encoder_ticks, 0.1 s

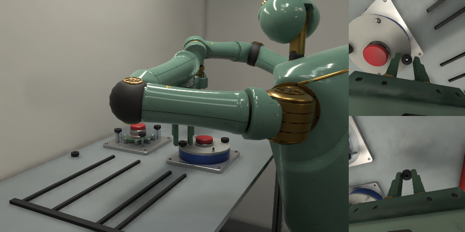R joints 127 40 -94 106 -113 115 -152, 525 -168 918, 0 0 -100, 0 -100 0, 22. L joints 114 32 -82 122 141 -120 -96, 438 98 884, -1 1 -100, 74 68 0, 31. Torso joints 147. Base. Camera 5 981 1195, 45 -86 -24, -89 -46 0
3491,2500,980,3252,766,3352,322,22,3348,2412,1117,3434,3653,682,958,31,147,0,0,2048

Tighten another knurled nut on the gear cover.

3491,2500,980,3252,766,3352,322,0,3409,2416,1053,3436,3634,759,1204,31,147,0,0,2048
